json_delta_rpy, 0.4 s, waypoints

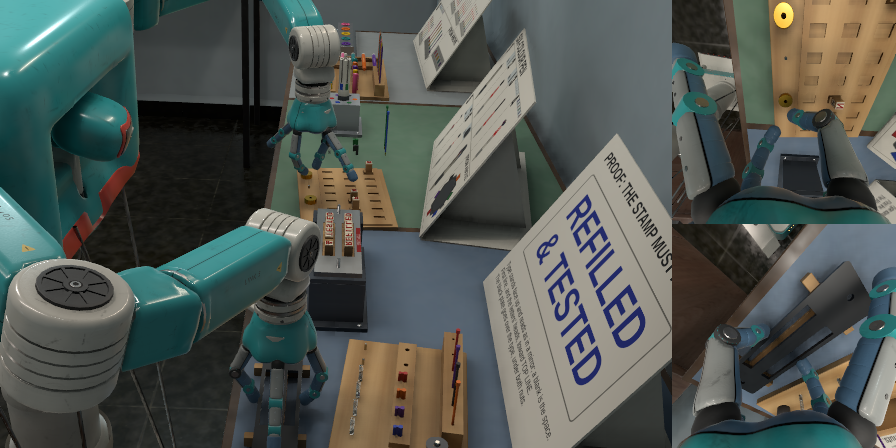R 412 -231 21, 0 0 -100, 100 8 0, 45, tips 0 -29 123, 96 0 108, 0 30 123, -97 0 108. L 387 294 82, 0 0 -100, 58 81 0, 15, tips 0 14 123, 96 0 109, 0 -14 123, -96 0 108. Base. Camera 516 -965 678, -5 87 -49, 100 9 5

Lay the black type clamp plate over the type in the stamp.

{"right": {"position": {"x": 2.1, "y": 11.1, "z": 88.0}, "grip": 0.24, "thumb": {"thumb_x": 0.0, "thumb_y": 13.7, "thumb_z": -5.2}, "index": {"index_x": 0.4, "index_y": 0.0, "index_z": -0.4}, "middle": {"middle_x": 0.0, "middle_y": -21.0, "middle_z": -8.2}, "ring": {"ring_x": 0.1, "ring_y": 0.0, "ring_z": -0.5}}, "left": {"position": {"x": 0.1, "y": 0.3, "z": -0.1}, "thumb": {"thumb_x": 0.0, "thumb_y": -0.5, "thumb_z": -0.7}, "index": {"index_x": -0.6, "index_y": 0.0, "index_z": 0.1}, "middle": {"middle_x": 0.0, "middle_y": -0.1, "middle_z": 0.0}, "ring": {"ring_x": 0.5, "ring_y": 0.0, "ring_z": 0.1}}, "base": {"forward": 0.1, "left": 0.0, "turn_left": 0.0}}
